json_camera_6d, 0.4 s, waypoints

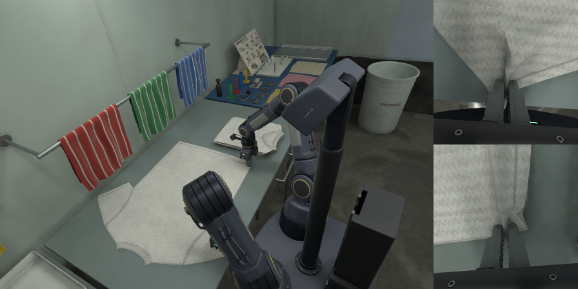R 168 99 1366, 11 78 61, 48 -58 66, 6. L 33 394 1009, 11 78 61, 48 -58 65, 4. Base. Camera 1772, -11 -78 -61
{"right": {"position": [0.168, 0.099, 1.366], "rotation": [-0.869, -0.223, 0.442, 0.482, -0.581, 0.656], "gripper": 0.006}, "left": {"position": [0.033, 0.394, 1.009], "rotation": [-0.868, -0.224, 0.443, 0.484, -0.582, 0.654], "gripper": 0.004}, "base": [0.000, 0.000, 0.000]}

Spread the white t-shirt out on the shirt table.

{"right": {"position": [0.165, 0.085, 1.357], "rotation": [-0.869, -0.222, 0.442, 0.482, -0.581, 0.656], "gripper": 0.001}, "left": {"position": [0.028, 0.376, 0.996], "rotation": [-0.872, -0.220, 0.438, 0.477, -0.583, 0.657], "gripper": 0.000}, "base": [0.000, 0.000, 0.000]}
